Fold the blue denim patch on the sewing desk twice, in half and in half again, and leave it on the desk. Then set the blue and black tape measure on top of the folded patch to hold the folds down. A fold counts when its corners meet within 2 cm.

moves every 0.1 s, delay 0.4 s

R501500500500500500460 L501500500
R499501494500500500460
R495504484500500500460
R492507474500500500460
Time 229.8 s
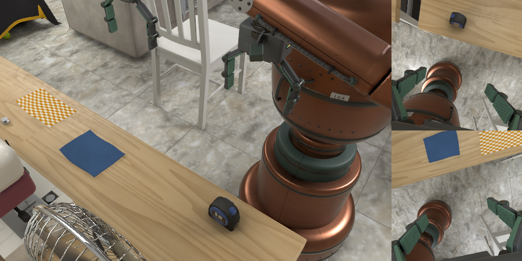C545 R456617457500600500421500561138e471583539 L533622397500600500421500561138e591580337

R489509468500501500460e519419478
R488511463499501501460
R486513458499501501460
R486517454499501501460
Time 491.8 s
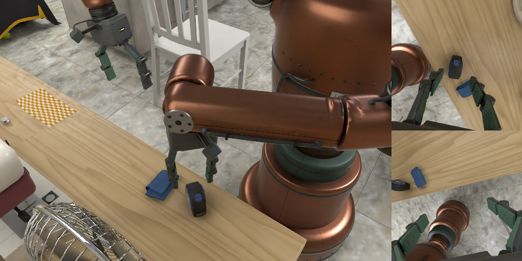C545 R454637434520597485423525559138e467579530 L497654367499600499403499476068e581588344

L500524500
L500523500
L500521500
L501516500
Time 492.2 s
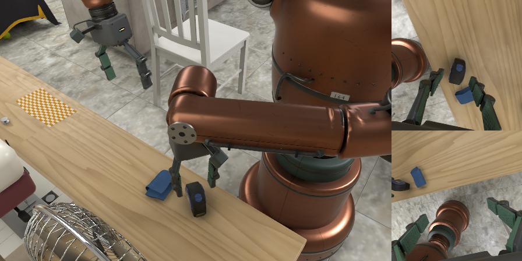C545 R454637434520597485423525559138e467579530 L498660366500600499405500468068e582591343

L501512500
L501507500
hold
hold
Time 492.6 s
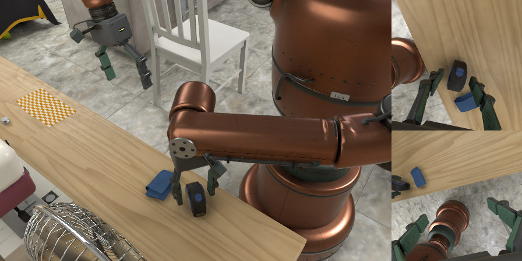C545 R454637434520597485423525559138e467579530 L498668366500600499405500468068e582595343

hold
L501499500500500500460
L501499500500500500460
L501500500500500500460
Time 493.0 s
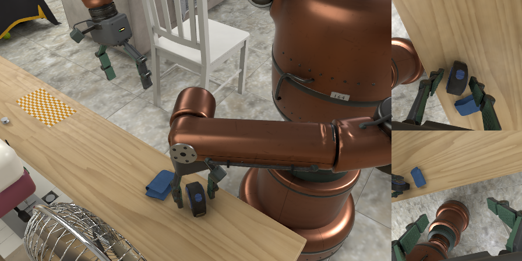C545 R454637434520597485423525559138e467579530 L498670366500600499405500468068e582597344

L501500500500500500460
L501500500500500500460
L501499500500500500460
L500499501500500500466
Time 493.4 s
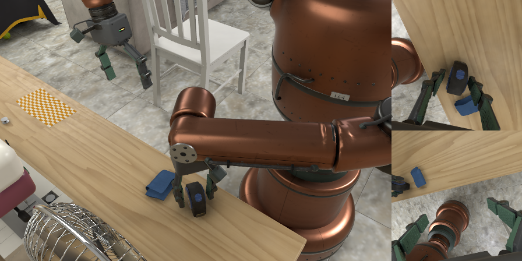C545 R454637434520597485423525559138e467579530 L498670366500600499405500468056e582597344

hold
hold
L501499500
hold
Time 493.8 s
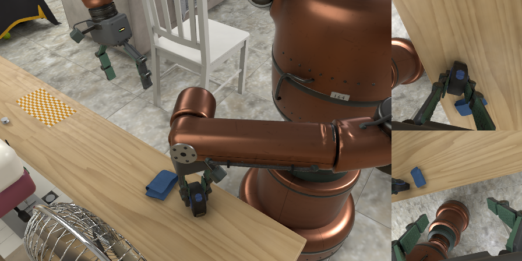C545 R454637434520597485423525559138e467579530 L498670366500600499405500468032e582597344

hold
hold
hold
L501495500
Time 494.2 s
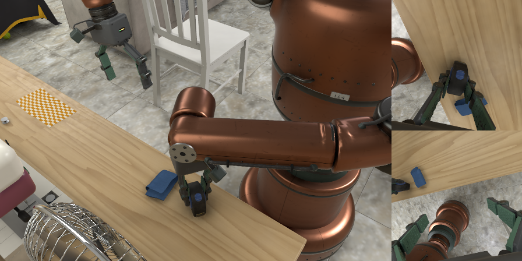C545 R454637434520597485423525559138e467579530 L498671366500600499405500469031e582597344

L501491500
L500484500
L499481501
L499479501
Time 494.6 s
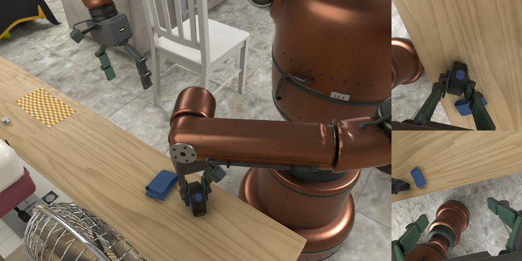C545 R454637434520597485423525559138e467579530 L498670366500600499405500468031e582597344

L499481501
L500487501
L500493501
hold
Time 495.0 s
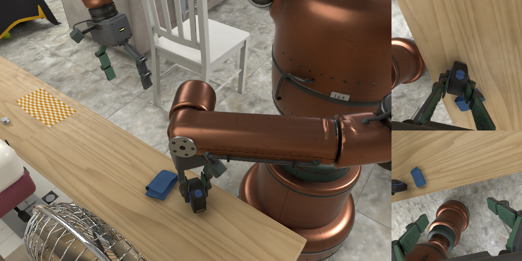C545 R454637434520597485423525559138e467579530 L498665366500600499405500468031e582594344

hold
L501499500
hold
L498498502500503500500
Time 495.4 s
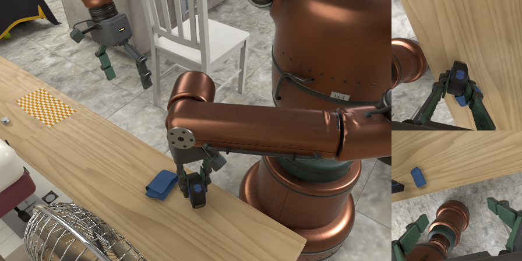C545 R454637434520597485423525559138e467579530 L498662367500600499405500468031e581592344

L495497503500507500500
L492496506500510500500
L491497506500512501500
L490497507500514501500
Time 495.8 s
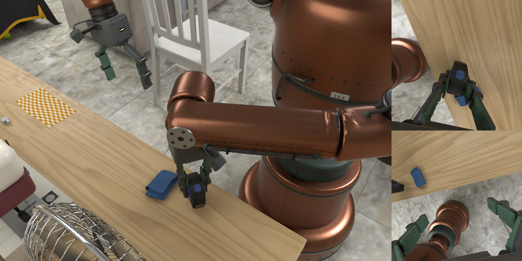C545 R454637434520597485423525559138e467579530 L497662367500600499405500469031e581592344

L489497508500515501500
L487497509500516500500
L486498509500517500500
L486499509500518500500
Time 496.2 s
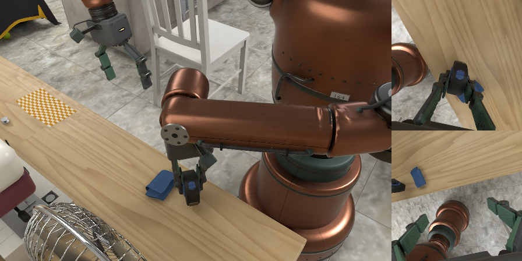C545 R454637434520597485423525559138e467579530 L495661368500600500402500480031e579592346

L486499509499518501500
L486500509499518501500
L486500510500519501500
L486501509500518500500
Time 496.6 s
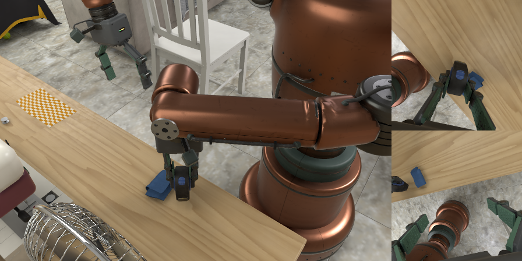C545 R454637434519597485423524559138e467579530 L489661372501600500400501503031e574592352

L485501509500518500500
L486501508500517501500
L487501508500516501500
L489501508500515501500
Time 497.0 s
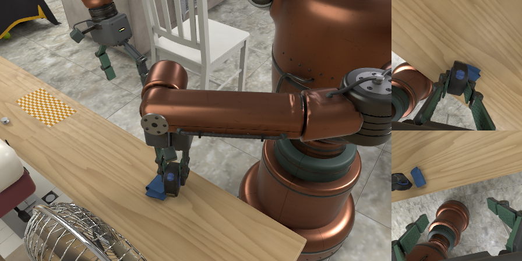C545 R454637434519597485423524559138e467579530 L484661375500600500403500526031e569593357

L490502507499514500500
L491502507499512500500
L493502506499510500500
L496501503500507501500
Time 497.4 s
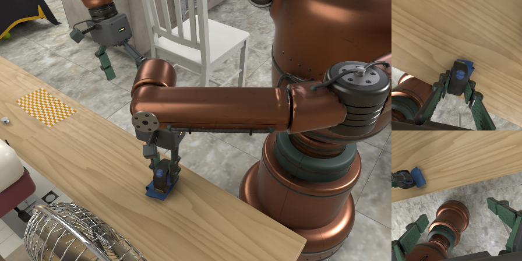C545 R454637434519597485423524559138e467579530 L479662377500600500410500543031e566593362

hold
L500499500
hold
hold
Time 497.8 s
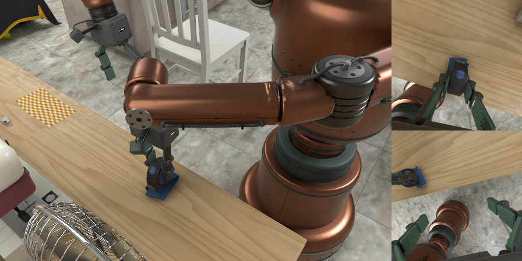C545 R453637434520597485423525559138e467579530 L476663380500600499417500556031e562594369

L501498500
R501499500
L501500500
L501504500
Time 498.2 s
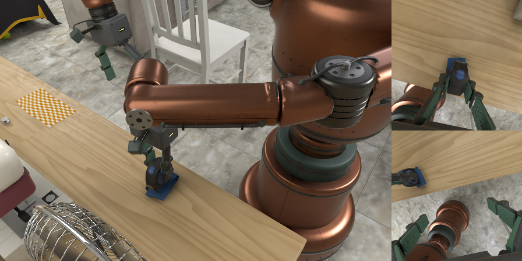C545 R453637434520597485423525559138e467579530 L476664380499600500418500557031e562594368

L500507500
L501507499
L501506499
L502504499
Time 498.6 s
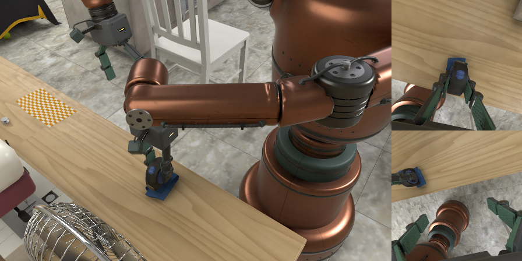C545 R453637434520597485423525559138e467579530 L476664380499600500418500557031e562594368

L502504499
L503503499
L503502499
L502501499
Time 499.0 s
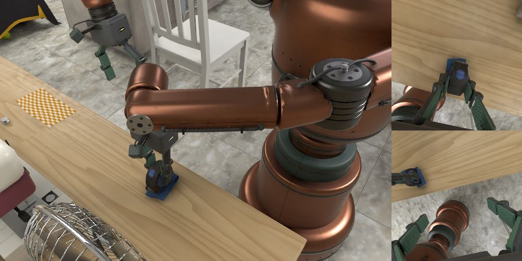C545 R453637434520597485423525559138e467579530 L476667380499600500418500557031e562596368

hold
L501500500
hold
hold
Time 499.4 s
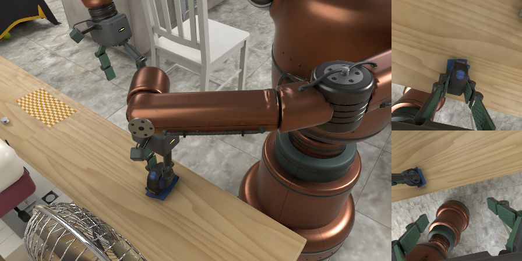C545 R453637434520597485423525559138e467579530 L476668379499600500418500557031e563597368

hold
hold
L501500500500500500524
hold
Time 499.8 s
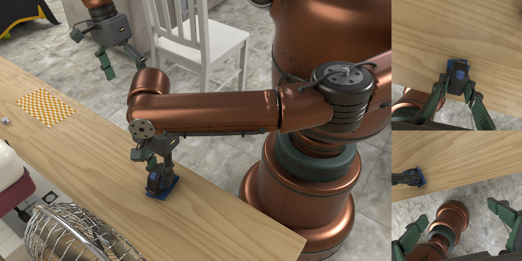C545 R453637434520597485423525559138e467579530 L476669379499600500418500557031e563597368

hold
hold
hold
hold
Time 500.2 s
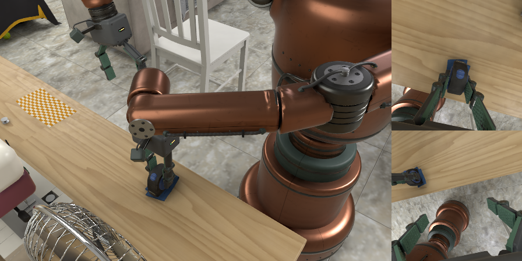C545 R454637434520597485423525559138e467579530 L476669379499600500418500557042e563597368

hold
hold
hold
hold
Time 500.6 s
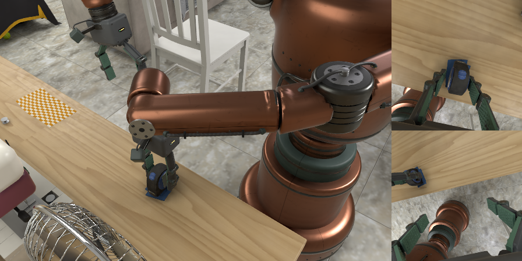C545 R454637434520597485423525559138e467579530 L476669379500600500418500557056e563597368

L500496500500500500528
L500491500500500500540
L500483500500500500540
L501476500500500500540
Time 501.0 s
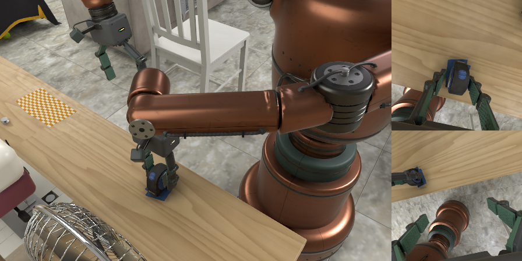C545 R454637434520597485423525559138e467579530 L476669379500600500418500557055e563597368

L501469500500500500540
L502465501500500500540
L506464500500500500540
L510466499500500500540
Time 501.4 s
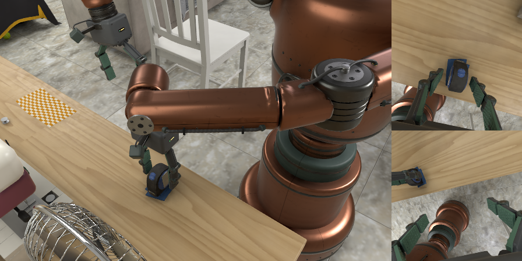C545 R453637434520597485423525559138e467579530 L476664379500600500418500557080e563594368

L518470498
L525474498
L534479497
L541483496
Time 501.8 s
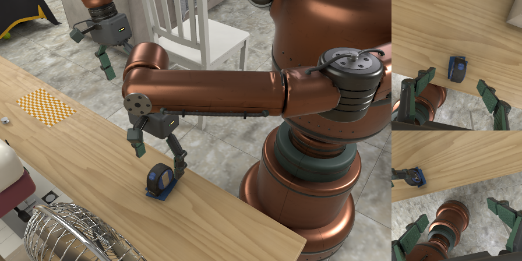C545 R453637434520597485423525559138e467579530 L477652379499600499418500557115e564588366

L547488496
L548490496
L547493496
L544496497e530503472
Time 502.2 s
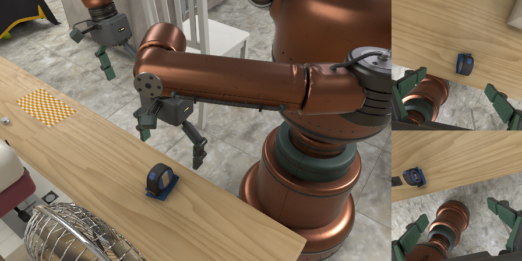C545 R453637434520597485423525559138e467579530 L488644379499600499418500557138e572583355

L537498497
L530500498
L521500498
L515500499
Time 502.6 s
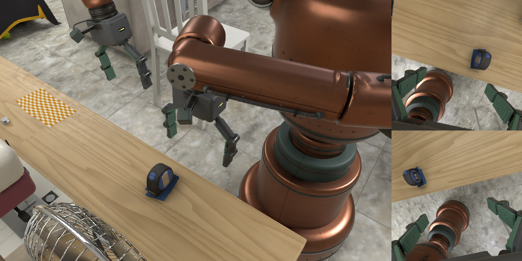C545 R454637434520597485423525559138e467579530 L504641377498600499418499557138e584581342

hold
L504500500
hold
hold
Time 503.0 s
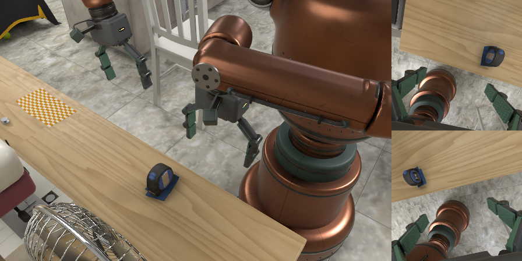C545 R454637434520597485423525559138e467579530 L512641377499600499418499557138e590582337

hold
hold
hold
hold
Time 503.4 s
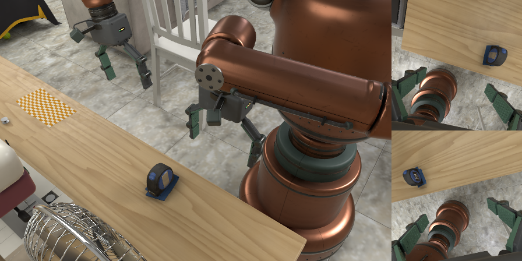C545 R454637434520597485423525559138e467579530 L513641377500600500418500557138e591582337

hold
hold
hold
hold
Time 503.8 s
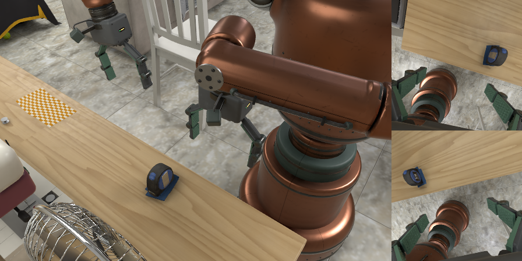C545 R454637434520597485423525559138e467579530 L513641377500600500418500557138e591582337

hold
hold
hold
hold
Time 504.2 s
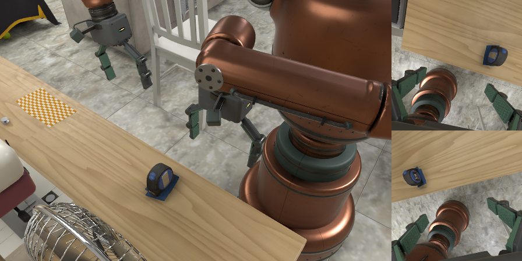C545 R454637434520597485423525559138e467579530 L513641377500600500418500557138e591582337

hold
hold
hold
hold
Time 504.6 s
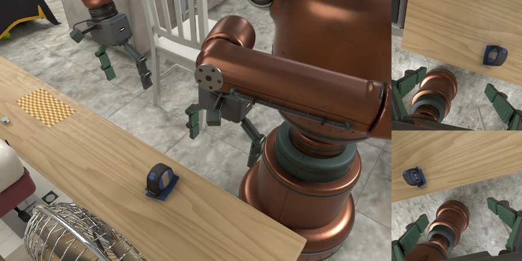C545 R454637434520597485423525559138e467579530 L513641377500600500418500557138e590582337

hold
hold
hold
hold
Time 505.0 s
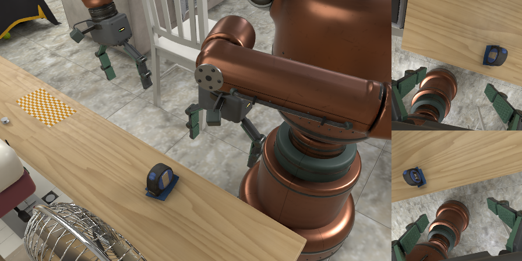C545 R454637434520597485423525559138e467579530 L513641377500600500418500557138e590582337

hold
hold
hold
hold
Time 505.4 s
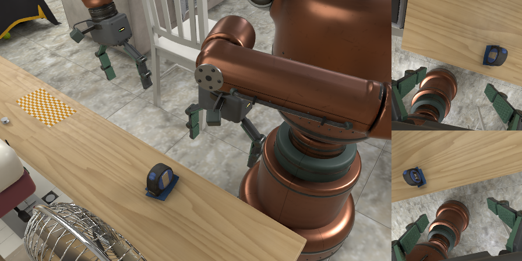C545 R454637434520597485423525559138e467579530 L513641377500600500418500557138e591582337

hold
hold
hold
hold
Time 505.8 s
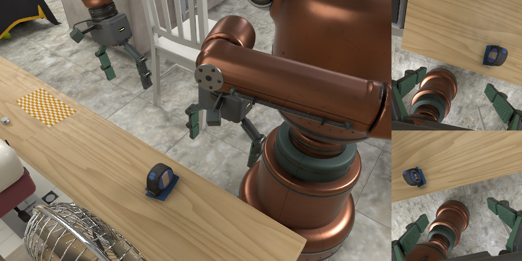C545 R454637434520597485423525559138e467579530 L513641377500600500418500557138e591582337

hold
hold
hold
hold
